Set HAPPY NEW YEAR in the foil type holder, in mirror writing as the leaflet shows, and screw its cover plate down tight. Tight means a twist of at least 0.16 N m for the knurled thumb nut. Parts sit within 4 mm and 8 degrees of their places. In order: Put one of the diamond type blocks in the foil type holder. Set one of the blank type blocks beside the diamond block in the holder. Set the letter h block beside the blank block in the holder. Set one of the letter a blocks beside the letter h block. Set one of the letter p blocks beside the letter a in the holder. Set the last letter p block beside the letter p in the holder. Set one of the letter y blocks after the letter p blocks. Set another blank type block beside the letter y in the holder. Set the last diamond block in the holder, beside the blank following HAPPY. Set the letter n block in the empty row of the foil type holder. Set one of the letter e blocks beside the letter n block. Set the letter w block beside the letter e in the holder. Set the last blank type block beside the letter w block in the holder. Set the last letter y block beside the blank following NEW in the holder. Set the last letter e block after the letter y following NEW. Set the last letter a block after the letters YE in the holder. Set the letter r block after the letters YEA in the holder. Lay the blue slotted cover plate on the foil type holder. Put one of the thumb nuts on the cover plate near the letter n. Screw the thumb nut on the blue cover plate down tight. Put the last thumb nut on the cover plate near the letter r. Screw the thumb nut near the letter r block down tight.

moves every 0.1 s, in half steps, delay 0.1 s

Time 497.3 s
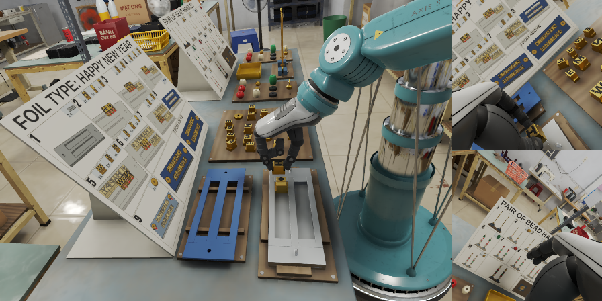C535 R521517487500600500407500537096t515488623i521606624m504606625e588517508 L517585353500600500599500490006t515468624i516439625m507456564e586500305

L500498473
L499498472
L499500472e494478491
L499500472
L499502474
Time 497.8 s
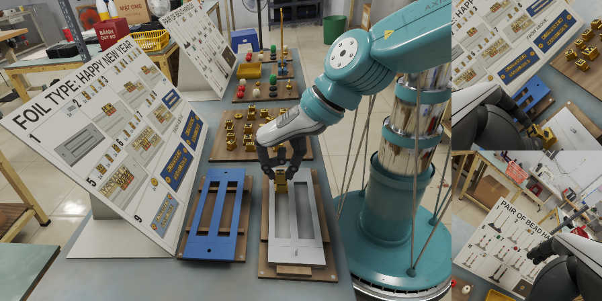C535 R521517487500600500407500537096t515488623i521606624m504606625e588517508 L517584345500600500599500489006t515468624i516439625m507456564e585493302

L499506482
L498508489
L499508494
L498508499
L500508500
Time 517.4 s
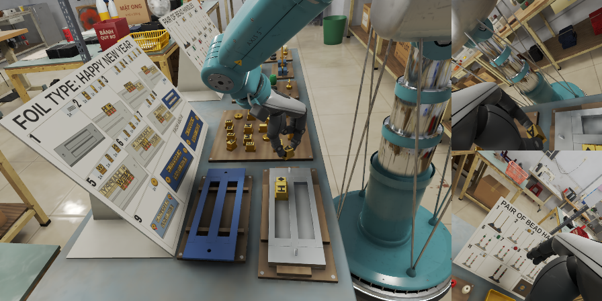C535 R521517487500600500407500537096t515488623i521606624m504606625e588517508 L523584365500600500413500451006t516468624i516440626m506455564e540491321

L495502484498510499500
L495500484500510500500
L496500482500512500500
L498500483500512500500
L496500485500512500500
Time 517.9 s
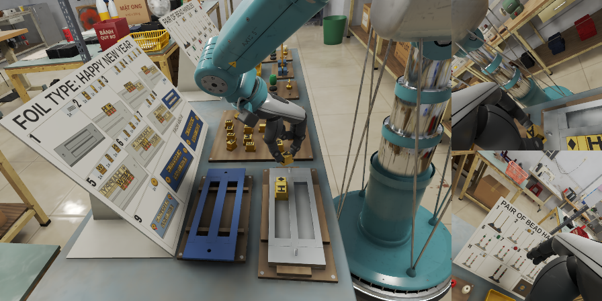C535 R521517487500600500407500537096t515488623i521606624m504606625e588517508 L522584361500600500408500460006t516468624i516440626m506455564e540491322

L496498485500512500500
L498500483498512499500
L496500482500510500500
L496500482500510500500
L494498481500512500500
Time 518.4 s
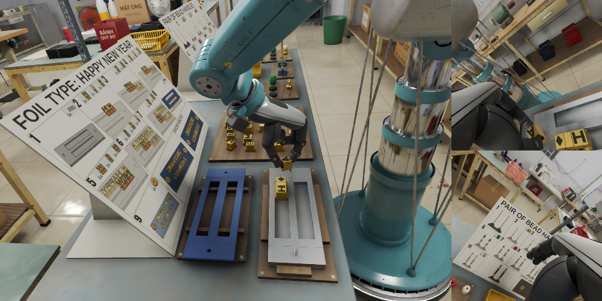C535 R521517487500600500407500537096t515488623i521606624m504606625e588517508 L521584357500600500405501469006t516468624i516440626m506455564e539491322

L494500481500512500500
L496500482500512500500
L496500485499512502500
L495500484499512502500t499493498
L496500482500510500500
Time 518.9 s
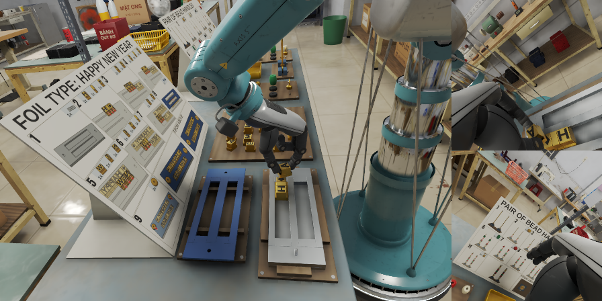C535 R521517487500600500407500537096t515488623i521606624m504606625e588517508 L520584352500600500402500480006t515468624i516440626m506455564e539490322

L496500482498510499500
L498500483500512500500
L495500484500512500500
L494498481500512500500
L493500482500512500500
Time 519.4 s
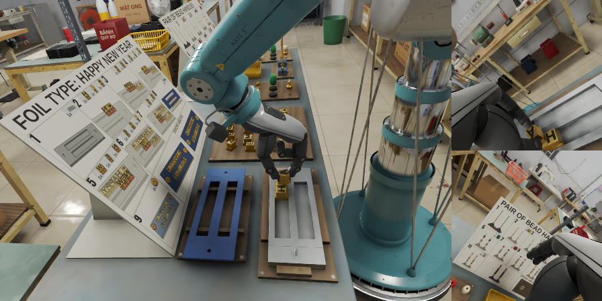C535 R521517487500600500407500537096t515488623i521606624m504606625e588517508 L518584347501600500400501491006t514468624i516440626m506455564e539490322

L493500482500510500500
L495500484500510500500
L496498482500512500500
L496498482499512502500
L495500484499512502500
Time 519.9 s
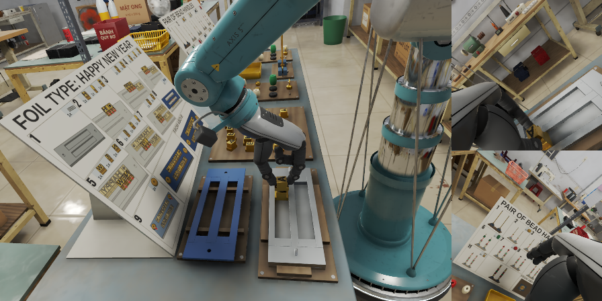C535 R521517487500600500407500537096t515488623i521606624m504606625e588517508 L517584342500600500400500502006t514468624i516440626m506455564e539490322

L496502485500510500500t502493498
L498504486500510500500
L500506490
L501508496498504499500
L501508498
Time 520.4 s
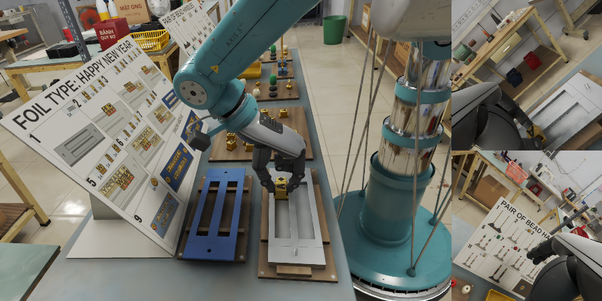C535 R521517487500600500407500537096t515488623i521606624m504606625e588517508 L516585339500600500400500509006t515468624i516440626m506455564e538491323

L501506498
L501506498
L500506500
hold
hold
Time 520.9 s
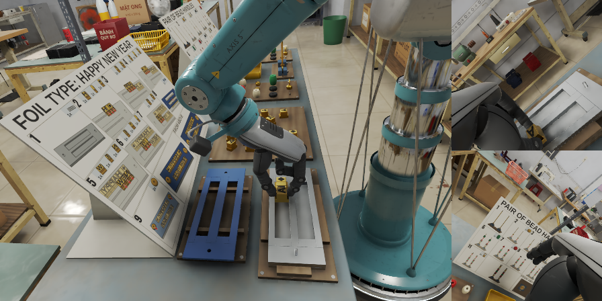C535 R521517487500600500407500537096t515488623i521606624m504606625e588517508 L516587339501600499400501509006t515468624i516440626m506455564e538492323

hold
L500500500
L500500500501502498500
L499504502501502496500
L499508504502504494500
L499510504502504494500
L499508502500502497500
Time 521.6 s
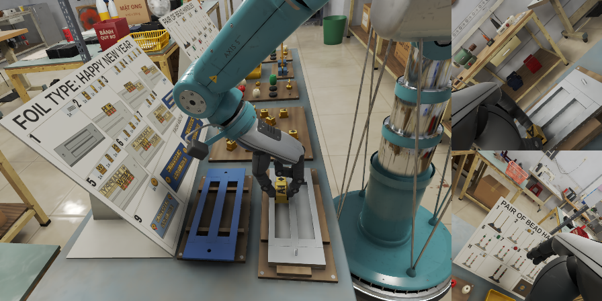C535 R521517487500600500407500537096t515488623i521606624m504606625e588517508 L516588339504600501401504511006t515468624i516440626m506455564e537494326

hold
hold
hold
hold
L500500497e496494499
hold
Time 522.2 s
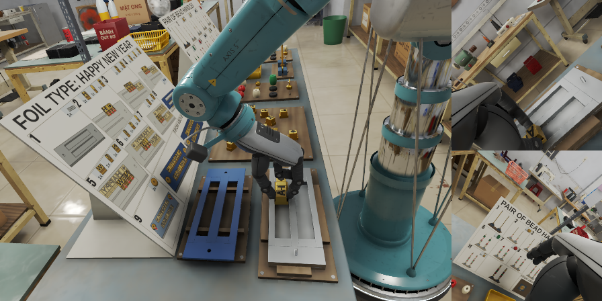C535 R521517487500600500407500537096t515488623i521606624m504606625e588517508 L516589339504600500401504512006t515468624i516440626m506455564e537494327

hold
L500498500
hold
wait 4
L502500501
hold
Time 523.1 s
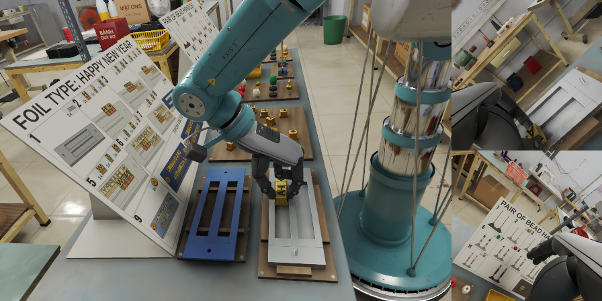C535 R521517487500600500407500537096t515488623i521606624m504606625e588517508 L516589339504600500401504512006t515468624i516440626m506455564e536493326

hold
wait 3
L500502500
L502504501
L502504501
L500504500
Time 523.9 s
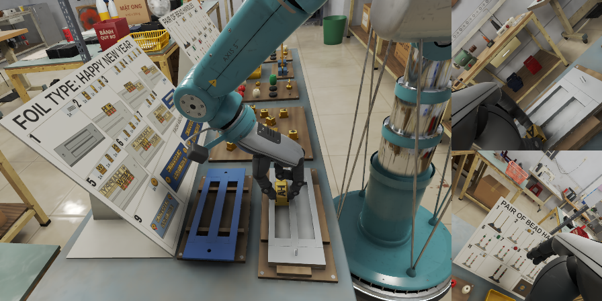C535 R521517487500600500407500537096t515488623i521606624m504606625e588517508 L517589339504600500401504512006t515468624i516440626m506455564e536494327

L500504500
hold
L501502498
hold
L500500500
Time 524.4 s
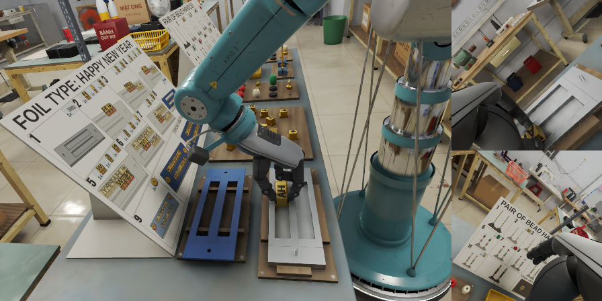C535 R521517487500600500407500537096t515488623i521606624m504606625e588517508 L517590339504600500401504512006t515468624i516440626m506455564e536494327

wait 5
Lt500494499
Lt500497499i500503499
Lt500501500i500499500
hold
Lt500502500i500498500
Lt500502500i500498500
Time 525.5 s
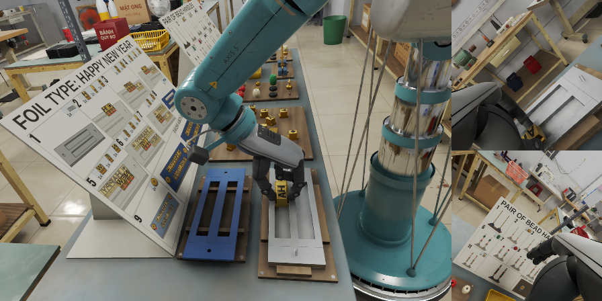C535 R521517487500600500407500537096t515488623i521606624m504606625e588517508 L517590339504600500401504512008t515470624i516438626m506455564e536494327

Lt500503500
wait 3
Lt501502500
L502496501
L502492501
L500488500t500499500i500498499m500501503
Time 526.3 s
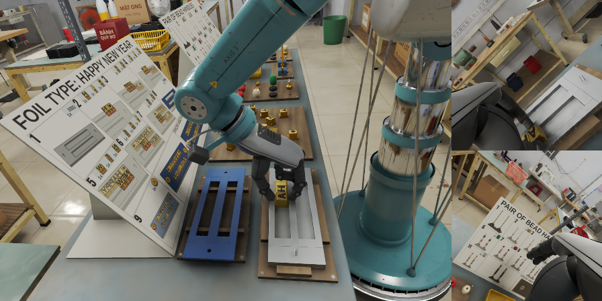C535 R521517487500600500407500537096t515488623i521606624m504606625e588517508 L517589340504600500401504512013t516474624i516437626m506455564e537494326

L499484502i500498500m500501505
L500480503m500500505
L500478503m500499504
L499478504m500499503
L499482512i499500500m500500502
